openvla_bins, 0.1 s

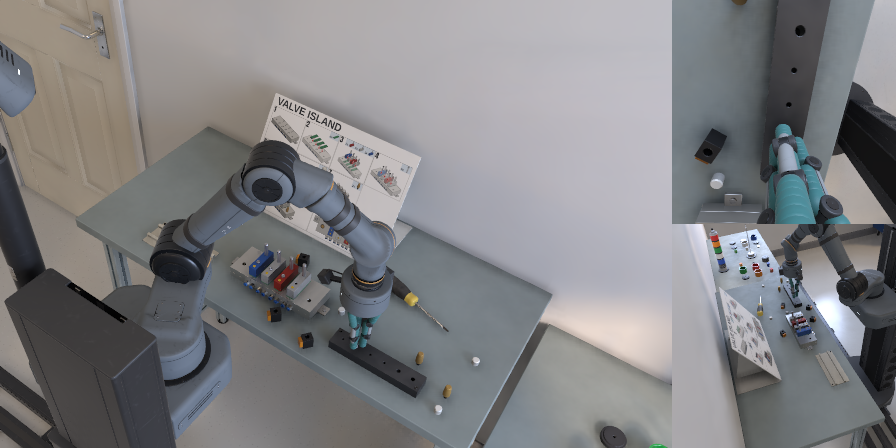R 46 250 1446, -8 72 69, 29 68 -68, 8. Base. Camera 2087, 7 -72 -69

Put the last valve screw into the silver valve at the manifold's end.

128 123 124 128 128 128 11 128 128 128
